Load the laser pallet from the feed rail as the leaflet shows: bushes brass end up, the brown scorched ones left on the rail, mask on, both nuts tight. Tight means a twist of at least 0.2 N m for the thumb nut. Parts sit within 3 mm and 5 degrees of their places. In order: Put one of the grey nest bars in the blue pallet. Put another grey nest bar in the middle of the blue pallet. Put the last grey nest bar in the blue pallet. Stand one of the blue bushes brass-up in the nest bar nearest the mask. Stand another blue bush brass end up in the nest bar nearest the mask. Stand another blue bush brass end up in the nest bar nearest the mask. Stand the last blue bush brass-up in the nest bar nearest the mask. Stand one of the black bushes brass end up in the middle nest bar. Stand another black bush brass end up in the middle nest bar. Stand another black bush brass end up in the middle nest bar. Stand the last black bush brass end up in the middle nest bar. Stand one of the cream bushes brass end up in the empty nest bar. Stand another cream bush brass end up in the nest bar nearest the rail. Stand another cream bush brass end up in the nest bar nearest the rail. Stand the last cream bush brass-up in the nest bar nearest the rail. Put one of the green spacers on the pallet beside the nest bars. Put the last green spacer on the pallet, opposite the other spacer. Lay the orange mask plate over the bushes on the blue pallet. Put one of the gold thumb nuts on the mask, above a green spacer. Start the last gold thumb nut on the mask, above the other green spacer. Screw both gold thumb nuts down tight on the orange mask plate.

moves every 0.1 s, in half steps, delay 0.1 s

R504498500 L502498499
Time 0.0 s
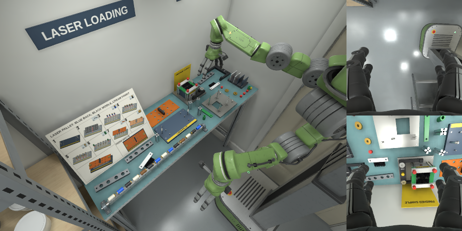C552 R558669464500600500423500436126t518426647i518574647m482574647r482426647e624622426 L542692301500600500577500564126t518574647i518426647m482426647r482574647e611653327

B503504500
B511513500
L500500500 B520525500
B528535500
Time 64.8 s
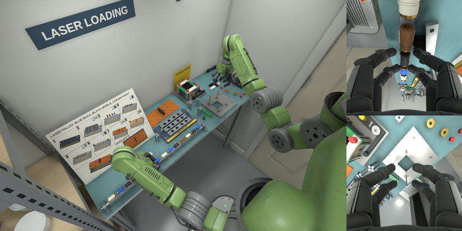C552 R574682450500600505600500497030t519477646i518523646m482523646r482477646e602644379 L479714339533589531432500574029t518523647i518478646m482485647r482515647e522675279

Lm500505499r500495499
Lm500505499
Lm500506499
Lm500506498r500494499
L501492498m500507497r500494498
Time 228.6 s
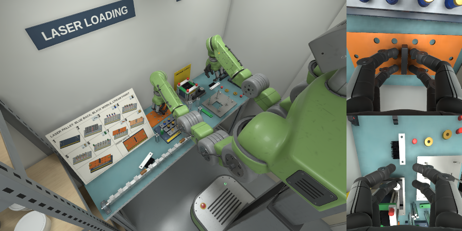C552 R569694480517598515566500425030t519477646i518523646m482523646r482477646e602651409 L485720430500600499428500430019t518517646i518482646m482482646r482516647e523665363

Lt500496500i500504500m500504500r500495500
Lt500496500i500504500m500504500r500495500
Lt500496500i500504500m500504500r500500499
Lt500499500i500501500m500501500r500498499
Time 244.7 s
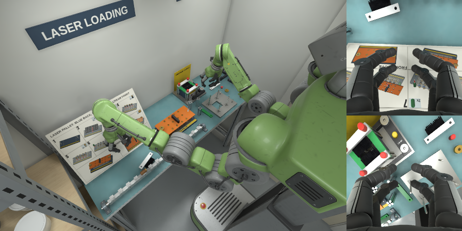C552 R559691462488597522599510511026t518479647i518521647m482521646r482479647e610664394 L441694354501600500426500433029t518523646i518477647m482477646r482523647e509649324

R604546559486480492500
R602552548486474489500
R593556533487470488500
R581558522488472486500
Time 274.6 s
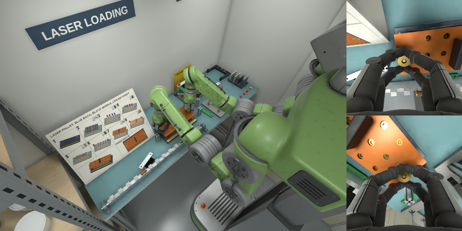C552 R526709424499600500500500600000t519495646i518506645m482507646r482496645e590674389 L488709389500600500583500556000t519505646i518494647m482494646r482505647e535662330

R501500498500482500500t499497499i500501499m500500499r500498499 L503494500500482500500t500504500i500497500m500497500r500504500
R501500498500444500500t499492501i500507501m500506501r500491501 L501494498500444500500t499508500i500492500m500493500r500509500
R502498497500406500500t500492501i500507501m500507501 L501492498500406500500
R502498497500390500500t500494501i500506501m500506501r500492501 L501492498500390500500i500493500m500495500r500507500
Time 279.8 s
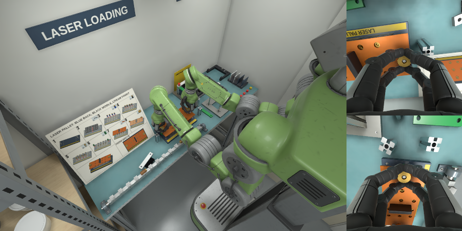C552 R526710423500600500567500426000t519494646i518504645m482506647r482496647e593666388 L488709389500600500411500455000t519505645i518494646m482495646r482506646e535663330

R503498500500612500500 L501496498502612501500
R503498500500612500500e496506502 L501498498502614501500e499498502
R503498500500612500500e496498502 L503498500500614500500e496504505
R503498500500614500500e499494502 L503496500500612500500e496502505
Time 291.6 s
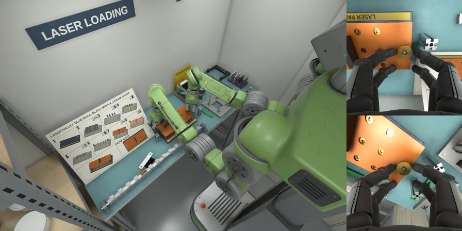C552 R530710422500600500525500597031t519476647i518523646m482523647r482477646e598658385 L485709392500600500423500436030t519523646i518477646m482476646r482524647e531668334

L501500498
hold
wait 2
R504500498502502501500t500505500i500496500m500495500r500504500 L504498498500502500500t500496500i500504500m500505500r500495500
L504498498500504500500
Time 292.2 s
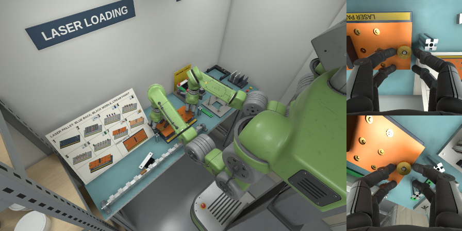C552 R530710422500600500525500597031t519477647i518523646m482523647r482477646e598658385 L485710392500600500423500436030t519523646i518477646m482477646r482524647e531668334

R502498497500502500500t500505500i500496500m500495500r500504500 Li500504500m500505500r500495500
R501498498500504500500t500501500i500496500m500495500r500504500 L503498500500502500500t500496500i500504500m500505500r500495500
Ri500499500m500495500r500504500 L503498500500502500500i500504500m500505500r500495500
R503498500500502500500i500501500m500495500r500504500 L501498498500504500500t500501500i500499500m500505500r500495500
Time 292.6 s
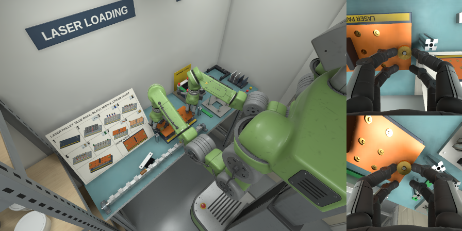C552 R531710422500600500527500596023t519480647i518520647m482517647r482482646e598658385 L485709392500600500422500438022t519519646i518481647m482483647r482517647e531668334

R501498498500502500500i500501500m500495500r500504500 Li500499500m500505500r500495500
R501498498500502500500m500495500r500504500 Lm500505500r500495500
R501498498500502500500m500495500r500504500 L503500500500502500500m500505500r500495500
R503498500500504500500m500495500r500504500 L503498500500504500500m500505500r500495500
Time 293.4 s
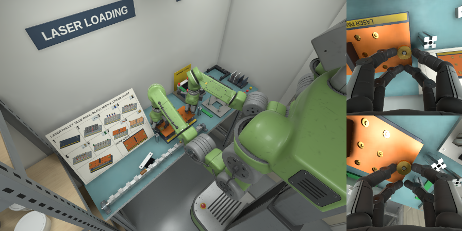C552 R530710422500600500537500593025t519480647i518521647m482506647r482491647e598658385 L485709393501600500415501447024t519520646i518480647m482493647r482507647e531667334

R496498492500566500500t500502499i500498499m500497498r500501499 L512500501502566501500t500470484i500543473m500539469r500461469
R493498490500586500500t500515494i500480492m500480489r500518490 L514498501500586500500t500468482i500545470m500541466r500459466
R491500488500592500500t500527487i500464481m500465475r500533477 L516498499500596500500
R490500490500594500500t500534481i500456472m500457464r500542466 L517498498500596500500
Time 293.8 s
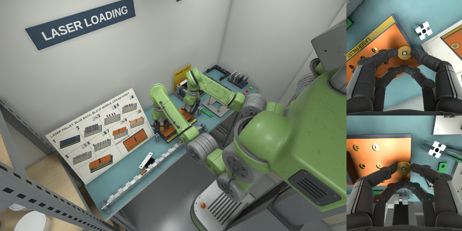C552 R529710420499600500579501561020t519482646i518518645m482504646r482493646e597661385 L488710393501600500400501499018t519517645i518483646m482496645r482505645e533666334

R488498493500596500500r500541467 L516498495500596500500
R488498496500592500500m500459466 L516498492500594500500
R491498498500572500500r500541468 L512498491500574500500
R496498499500552500500t500531482e492502504 L508496493500552500500e502506497
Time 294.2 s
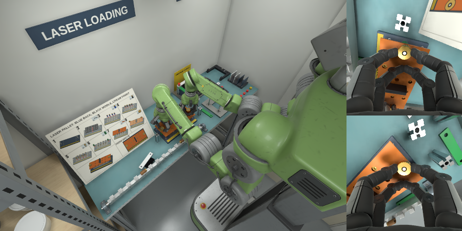C552 R526710419500600500600500496018t519483646i518517645m482503645r482494645e594665385 L491710392500600500423500564018t519517645i518483646m482496645r482505645e535662332

R497498500499542502500 L508496493500542500500e501512498
R497498500499540502500e496502505 L506496495500542500500e502504497
R497498500500540500500e496496502 L505498494500542500500e501504498
R497498500500538500500e496494502 L505498494500538500500e501504498
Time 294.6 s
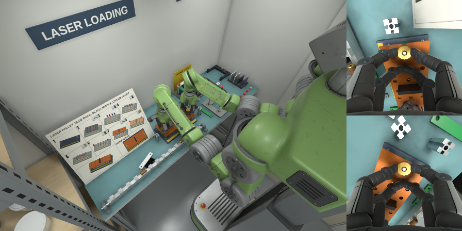C552 R524710419499600500593501464018t518483646i518517645m482503645r482494645e593665386 L492710391501600500449501586018t519517645i518483646m482496645r482505645e536663331

R500498500500524500500 L504496495500524500500
R501498498
hold
hold
hold
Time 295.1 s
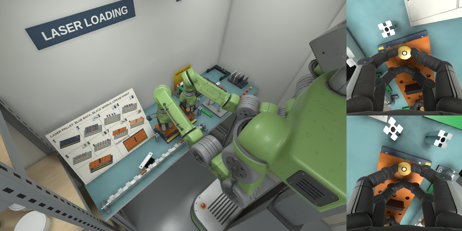C552 R524710420499600500587500451018t518483646i518517645m482503645r482494645e592665386 L492710391501600500461501592018t520517645i518483646m482496645r482505645e537664330

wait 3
R499498502500530500500e499498502 L504496495502530501500e501504498
R495498504500554500500e495496504 L504496491502554501500e502508497
R499496502500540500500 L503496492499540502500e500504500
R500496500 L502496497499516502500
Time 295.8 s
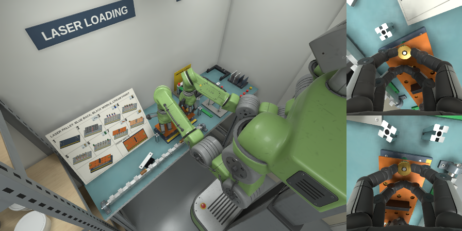C552 R523710420499600500576500434018t518484645i518517645m482503645r482494645e591664386 L492710390501600500480500598018t520517645i518483646m482496645r482505645e537665329

R501498498
hold
Lt498469483i501544471
Li501544471
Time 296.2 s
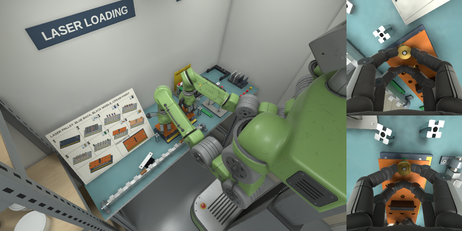C552 R523710420499600500571500430018t518483645i518517645m482503645r482494645e591664387 L492710390500600500486500599018t520517645i518483646m482496645r482505645e537665329

R500498500500516500500 L501496496500516500500i502545471
R498498503500544500500e495500504 L502496491500544500500i502545471e500502497
R498496503500548500500 L502496491502548501500i502544471
R499496502500526500500 L502496494502526501500i502545470
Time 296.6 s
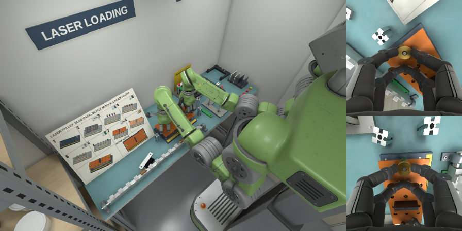C552 R523710421499600500560500420018t518484645i518517645m482503645r482494645e590664387 L492710389501600500501500600018t519517645i518483646m482496645r482505645e537665329

Li502545470
Li502545470
Li502545470
R500498500500516500500 L502496497500512500500i502545470
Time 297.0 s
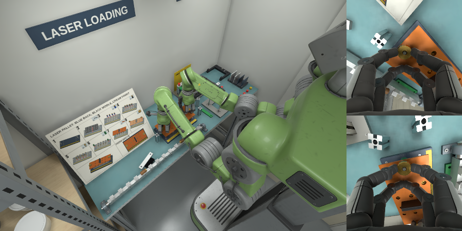C552 R522710421500600500551500414018t518484645i518517645m482503645r482494645e590664387 L492710388500600500511500599018t519517645i518483646m482496645r482505645e537665328

R499498504500544500500 L501496496500530500500i502545470
R499496504500548500500 L501496496500530500500i502545470
R500498503500526500500 L501496496499516502500i502545470
Ri499457472 Li502545470
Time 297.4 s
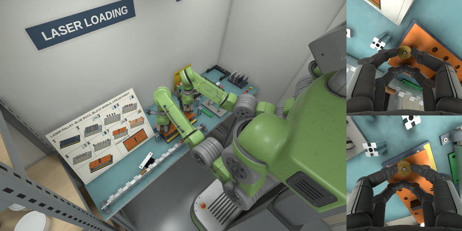C552 R522710422500600500528500404018t517484645i518517645m482503645r482494645e589665388 L492710388501600500526500597019t520517645i518483646m482496645r482505645e537664328

R501496498i499457473 L504496498502504501500i502545470
Ri498457472 Li502545470
Ri498457472 Li502545470
R502498501502518501500i498457472 Li502545470
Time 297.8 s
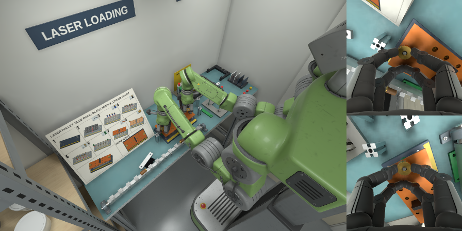C552 R522710422500600500527500404018t517484645i518518645m482503645r482494645e589665388 L492710388500600500527500596019t520517645i518483646m482496645r482505645e538664328

R501498506502546501500i498457472 Li503545470
R501496506500548500500i498457472 Li503545470
R500496503500526500500i498457472 L503496500i503545470
Ri498457472 Li503545470
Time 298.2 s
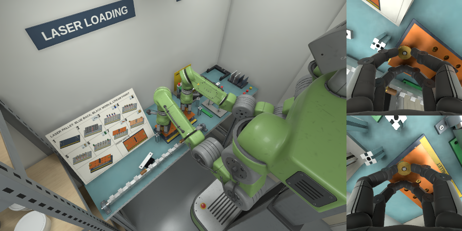C552 R522710423500600500502500400018t517484645i518518645m482503645r482494645e589667389 L492710388500600500527500596019t520517645i518483646m482496645r482505645e538664328

Rt502531483i498457472 Li503545470
Ri498457472 Li503545470
R502498501500518500500i497457472 Li503545470
R504498505500546500500i497457472 Li503545470
R504496505500548500500i497457472 Li503545470
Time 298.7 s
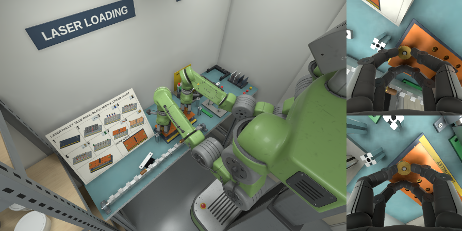C552 R522710424500600500496500400018t517483646i518518645m482503645r482494645e588667389 L492710388500600500527500596019t520517645i518483646m482496645r482505645e538664328

R503498502500526500500i497457472 Li503545470
Ri497457472 Li503545470
Ri497457472 Li503545470
Ri497457472 Li503545470
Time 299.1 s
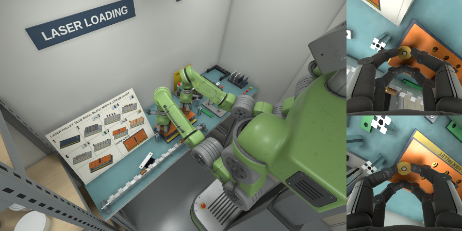C552 R522710425500600500476500403019t517483646i518518645m482503645r482494645e588668389 L492710388500600500527500596019t520517645i518483646m482496645r482505645e538664328

R503498502500520500500i496457472 Li504545470
R505498506500548500500i496457472 Li504545470
R505498506499550502500i496457472 Li504545470
R506498502500528500500i496457472 Li504545470
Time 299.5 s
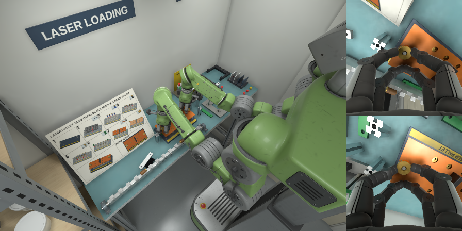C552 R521710426499600500457500410018t516483646i518517645m482503645r482494645e588669390 L492710388500600500527500596019t520517645i518483646m482496645r482505645e538664328

Li504545470
R512498494 Li504544471
Li504543471
L510496497500498500500t500484493i502525489m500523487r500477487
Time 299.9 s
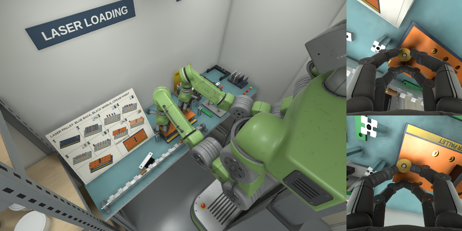C552 R521710426499600501451500413016t517484646i518516645m482503645r482494645e587669390 L491710388500600500528500596017t518517645i518484646m482496645r482505645e538664328

L510496497500496500500t500499500i500501500m500501500r500499500
L510496497500494500500t500501500i500499500m500499500r500501500
L510496497500494500500t500501500i500499500m500499500r500501500
L508498499500492500500t500501499i500500499m500499499r500501499
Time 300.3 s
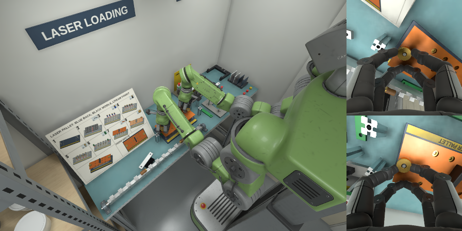C552 R521710426499600501451500413016t517484646i518516645m482503645r482494645e588669390 L491709388500600500525500597022t518519646i518481647m482493646r482507646e538664328

L508498499500490500500t500502499i500499499m500498499r500502499
L506498502500466500500t500507500i500495499m500489500r500511500
L506498509499426502500t500508501i500494500m500485501r500515501
L503498512499400502500t500505501
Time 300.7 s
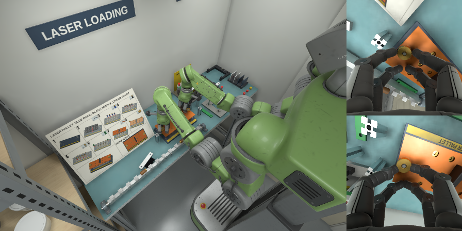C552 R521710426499600501451500413016t517484646i518516645m482503645r482494645e588669390 L492710389501600500504500600030t518524646i518478646m482488645r482513646e538665328

L499496514500392500500t500500501i500500501m500492501
L498496513502390501500t500497500r500503500e485510519
L494496511500392503500t500497500r500502500
L492496507500392500500e485502516
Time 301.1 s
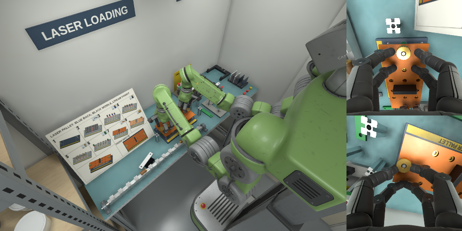C552 R521710426499600501451500413016t517484646i518516645m482503645r482494645e588669390 L490710392500600500429500571033t518525646i518476647m482477647r482523646e535668332

L491496506500392500500e485496513
L492496501500402500500
L494496498499420502500e490500507
L497496498502446501500
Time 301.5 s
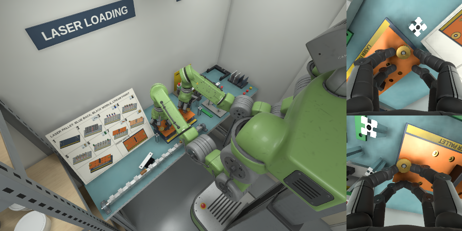C552 R521710426499600501451500413016t517484646i518516645m482503645r482494645e588669390 L487710393501600500400501502031t518524646i518476647m482477647r482524646e533669334

L501496498502476501500
hold
hold
hold
hold
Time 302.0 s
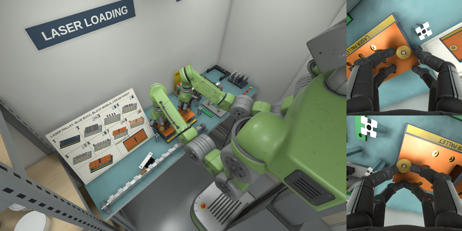C552 R521710426499600501451500413016t517484646i518516645m482503645r482494645e588669390 L487710393500600500401500484031t518524646i518476647m482477647r482524646e532669334

L507496498
L510496497
hold
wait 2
L504496498500502500500t500496500i500506500m500505500r500495500
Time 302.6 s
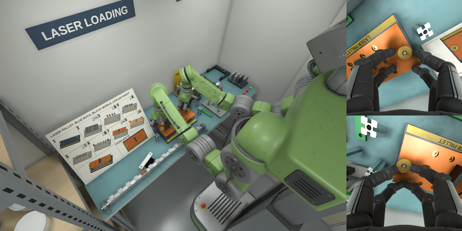C552 R521710426499600501451500413016t517484646i518516645m482503645r482494645e588669390 L487710393500600500401500485031t518524646i518476647m482477647r482524646e533669334

L504496498500504500500
L507496498500504500500t500496500i500506500m500505500
Lt500496500i500506500m500505500r500495500
L507496498500502503500t500501500i500501499m500505500r500495500
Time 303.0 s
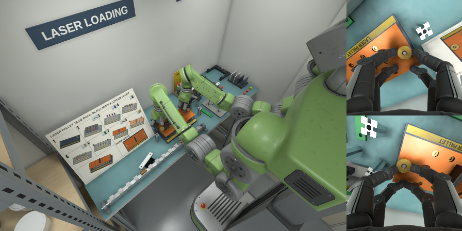C552 R521710426499600501451500413016t517484646i518516645m482503645r482494645e588669390 L487710393501600500401501487023t518520646i518481647m482482647r482519646e533669334

Lt500501500i500500499m500505500r500495500
L504498498500502500500m500505500r500495500
L504498498500504500500m500505500r500495500
Lm500505500r500495500
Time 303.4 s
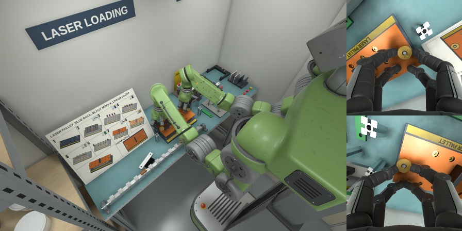C552 R521710426499600501451500413016t517484646i518516645m482503645r482494645e588669390 L487710393500600500401500489024t518521647i518481647m482488647r482513647e533669334

L507496498500504500500m500506500r500495500
L507496498500508500500m500506500r500495500
L507496498500512500500r500495500
L508496499502524501500t500493498i500509497m500509496r500492496
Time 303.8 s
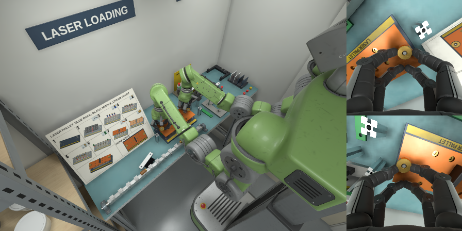C552 R521710426499600501451500413016t517484646i518516645m482503645r482494645e588669390 L488710393501600500400501494024t518521647i518481647m482493647r482508647e533669334

L510496497502536501500t500480492i500527488m500526484r500475485
Re498508503 L512496497500544500500t500470484i500541475m500539469r500462470
L512496497500546500500t500469482i500545470m500541465r500459466
L510496497499530502500t500468482m500541465r500459467
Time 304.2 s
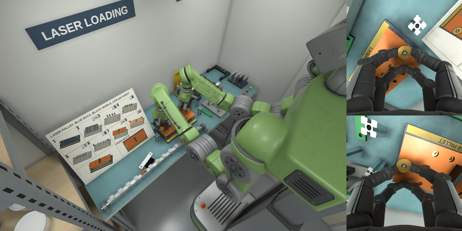C552 R521710426499600501451500413016t517484646i518516645m482503645r482494645e587670390 L489710393501600500402501521019t519518646i518483646m482496645r482505645e534668333

Lm500541466r500460468
L505494496
Lt497469483
L506494495502506501500
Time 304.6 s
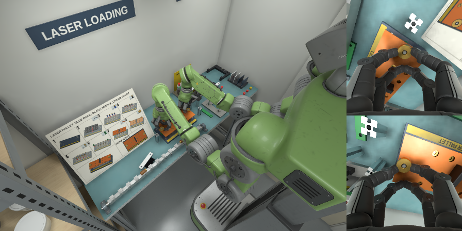C552 R521710426499600501451500413016t517484646i518516645m482503645r482494645e587670390 L489710393500600499404500529019t521517645i518483646m482496645r482505645e534667333

L509494494502530501500
L512496494500552500500
L513494500500540500500
L512494504500516500500
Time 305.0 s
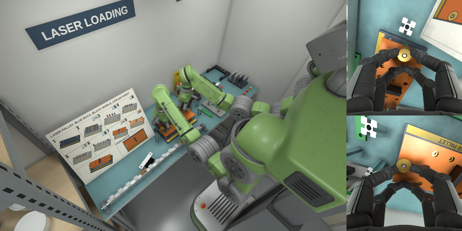C552 R521710426499600501451501413016t517484646i518516645m482503645r482494645e587670390 L489710392500600500413500550016t519517645i518484645m482496645r482505645e535667332

hold
Li501543471
Rt501524488i500467482m500467477r500533478 Lt499476488i501534481m500533477r500468478
Rt500509497i500488496m500487494r500513495 Lt500492497i500513495m500513494r500488494
R511496496t500499500i500500501m500501500r500500501 L511492506t500501500i500500501m500499500r500500501
Ri500501500r500499500 Li500499500r500501500
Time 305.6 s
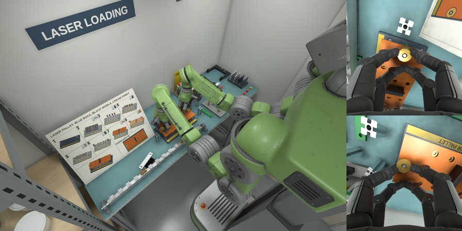C552 R521710426499600501451500413017t517483646i518517645m482503646r482493646e587670390 L490710392500600499415500553017t520517646i518484646m482496646r482505645e535666332

Rt501499499i500501499m500501499r500499499 Lt499501499i500499499m500499499r500501499
R507498498t501499499i500501499m500501499r500498499 L508494503t499500499i500498499m500499499r500502499
R504496498t501495500i500503499m500506500r500493500 L504494501t499503500i500495500m500494500r500507500
R504488498t501487501i500511500m500518501r500483501 L501488498t499511500i500488501m500482501r500518501
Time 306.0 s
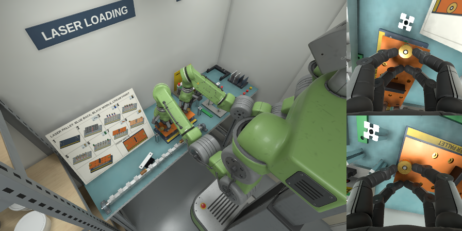C552 R522709426499600500450500413025t517481646i518521646m482506646r482491646e588670390 L491709393500600500415500553024t519522646i518482646m482493646r482508645e535666332

R503480500t501489501i500513500m500521501r500483501 L500480497t499512500i500491501m500481501r500518501
R502470501t501495500i500508500e498472503 L495472494499494502500t500507501i500495501e498494503
R504458505t500501500i500501501 L485468486498486503500t500499500i500499500m500492500
R510446520500500503500t500503500i500497501 L469470474496474505500t500496500
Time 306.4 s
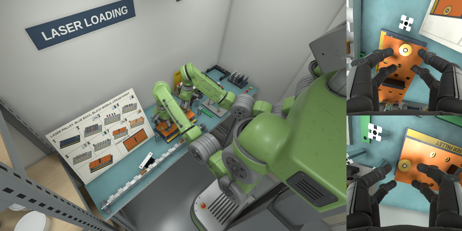C552 R522705426500600500451500413047t518469647i518532646m482524647r482474647e587666391 L490705392500600500414500552044t518533646i518472647m482476647r482525646e535664333

R516438535503500502500i500496501 L455476463494464508500t500496500r500501500
R517428541i500497500e499476512 L442482454493454510500e482474494
R515426539 L433484446493446510500
R512434534 L432484444497444508500
